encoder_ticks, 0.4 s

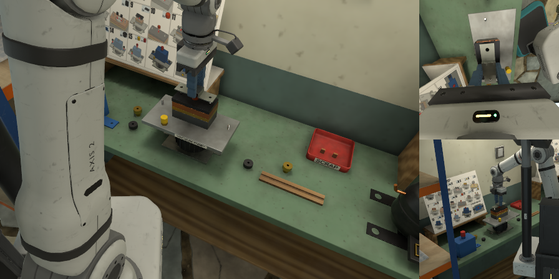R joints -65 11 109 0 60 -86, 252 410 194, 0 0 -100, -49 -87 0, 29. Torso joints 455. Base. Camera 206 -188 648, 11 68 -72, 99 -8 8
1309,2174,3288,2049,2730,1074,29,455,0,0,2048

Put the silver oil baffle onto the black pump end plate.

1312,2180,3295,2049,2716,1071,20,455,0,0,2048
